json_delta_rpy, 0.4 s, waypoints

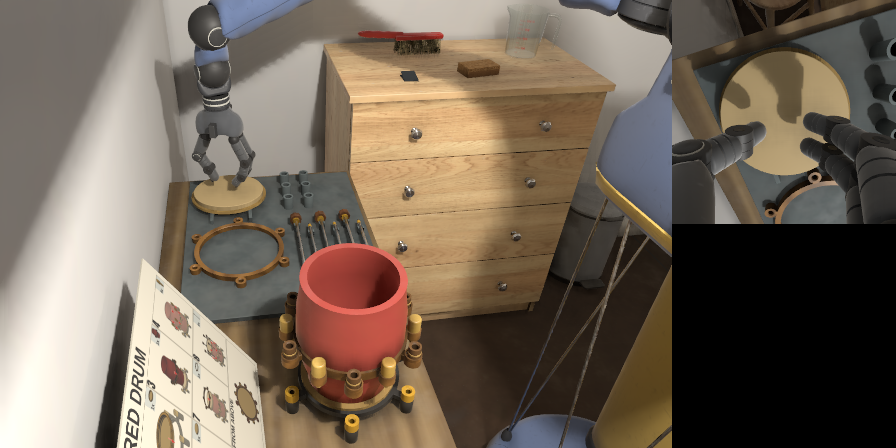R 805 -633 81, -2 2 -100, -93 37 3, 38, tips 0 -31 177, 15 30 178, -15 29 178. Base. Camera 810 571 782, -19 -79 -58, -98 21 3

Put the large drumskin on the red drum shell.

{"arm": {"position": {"x": -0.1, "y": 0.0, "z": 0.1}, "grip": 1.00, "thumb": {"thumb_x": 0.0, "thumb_y": -81.5, "thumb_z": -15.1}, "index": {"index_x": 0.0, "index_y": 79.2, "index_z": -12.0}, "middle": {"middle_x": 0.0, "middle_y": 81.2, "middle_z": -12.5}}, "base": {"forward": -0.1, "left": 0.0, "turn_left": 0.0}}
